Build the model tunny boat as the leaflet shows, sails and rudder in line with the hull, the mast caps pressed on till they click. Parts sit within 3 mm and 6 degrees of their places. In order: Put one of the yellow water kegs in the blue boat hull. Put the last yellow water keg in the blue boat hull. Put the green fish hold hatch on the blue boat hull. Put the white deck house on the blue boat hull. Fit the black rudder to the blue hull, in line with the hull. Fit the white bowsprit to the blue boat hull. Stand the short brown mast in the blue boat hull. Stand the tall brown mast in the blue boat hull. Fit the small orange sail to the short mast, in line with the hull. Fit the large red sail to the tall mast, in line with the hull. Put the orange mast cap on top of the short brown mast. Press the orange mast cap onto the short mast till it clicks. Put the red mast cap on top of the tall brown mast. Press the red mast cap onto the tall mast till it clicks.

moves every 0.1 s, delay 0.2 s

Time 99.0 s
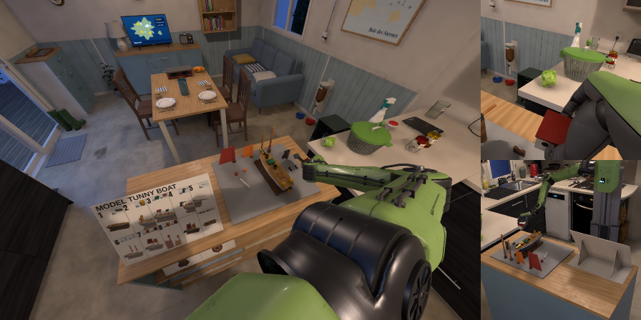C549 R587657381497587550584475548022t515521624i515569625m507545563r490542556e601580297 E463549

hold
hold
hold
hold
R494500498500503500500
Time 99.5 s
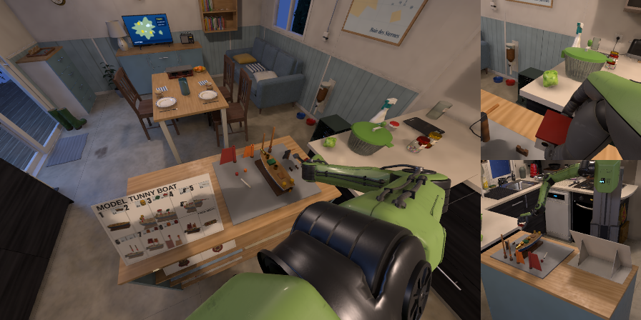C549 R587657381497587550584475548022t515521624i515569625m507545563r490542556e601580297 E463549

R486501495499507500500
R472502491498511501500
R460502488495513502500
R452500487493512504500
R450499488491509505500
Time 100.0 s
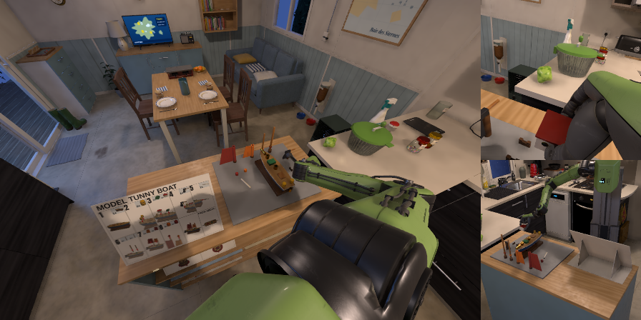C549 R579658378502588548590477538022t515521624i515569625m507545563r490542556e598589294 E463549

R456500491492504505500
R465503493493500504500
R477506495495497503500
R485508497497494502500
R493510498498493501500t500510498r500501500
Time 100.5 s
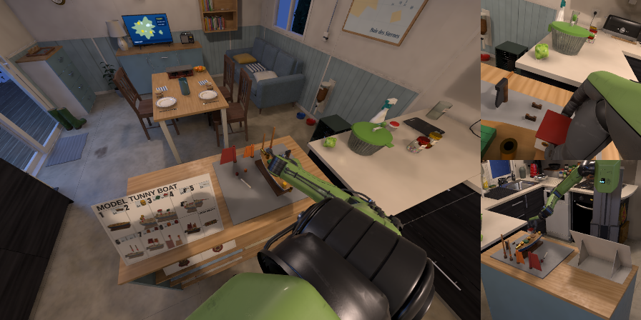C549 R558658373499594535594489532022t515521624i515569625m507545563r490542556e584609293 E463549

R498509498499494501500
R500506499
hold
hold
hold
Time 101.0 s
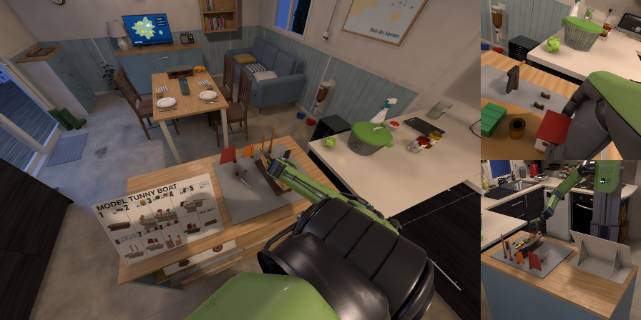C549 R555662372495594533591491540021t515521624i515569625m507545563r490543556e582611291 E463549

hold
hold
R500499500
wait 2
R500501500500499500500
R499503500500499501500
R499505500500499501500
R499505500500499501500
R500504500
R500504500
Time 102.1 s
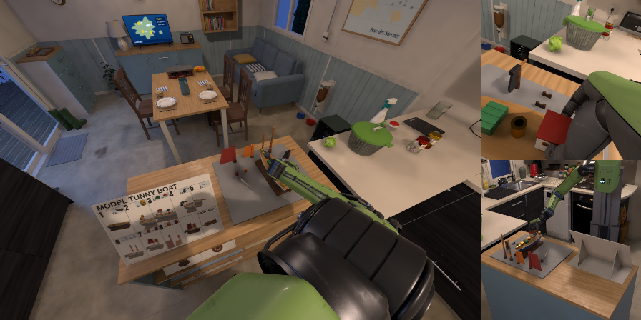C549 R555663372494594533591492541021t515521624i515569625m507545563r490543556e582611291 E463549

R500504500500500501500
R499504500
R500504500
R500503500
R500502500500499500500
